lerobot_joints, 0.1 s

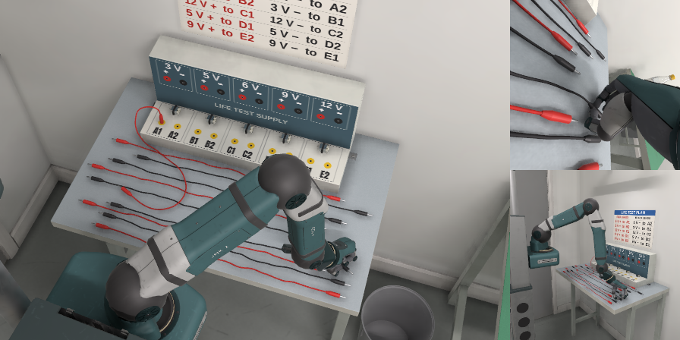R joints 42 56 118 -34 -25, 430 -337 -3, -10 -25 -96, 92 -38 0, 0, tips 19 36 105, 19 57 107, 7 43 67. Torso joints 706. Base. Camera -316 -374 1517, 52 20 -83, 36 -93 0
{"j1.pos": 42.3, "j2.pos": 55.9, "j3.pos": 117.7, "j4.pos": -33.6, "j5.pos": -25.0, "grip.pos": 0, "thumb_x.pos": 18.6, "thumb_y.pos": 36.4, "thumb_z.pos": 105.0, "index_x.pos": 18.6, "index_y.pos": 56.8, "index_z.pos": 106.7, "middle_x.pos": 6.6, "middle_y.pos": 43.3, "middle_z.pos": 67.3, "t1.pos": 706.0, "forward.pos": 0.0, "left.pos": 0.0, "turn_left.pos": 0.0}

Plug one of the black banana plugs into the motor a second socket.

{"j1.pos": 42.4, "j2.pos": 54.8, "j3.pos": 118.3, "j4.pos": -32.9, "j5.pos": -25.2, "grip.pos": 1, "thumb_x.pos": 19.3, "thumb_y.pos": 49.0, "thumb_z.pos": 98.3, "index_x.pos": 21.7, "index_y.pos": 43.1, "index_z.pos": 98.8, "middle_x.pos": 6.6, "middle_y.pos": 43.3, "middle_z.pos": 64.3, "t1.pos": 705.8, "forward.pos": 0.0, "left.pos": 0.0, "turn_left.pos": 0.0}
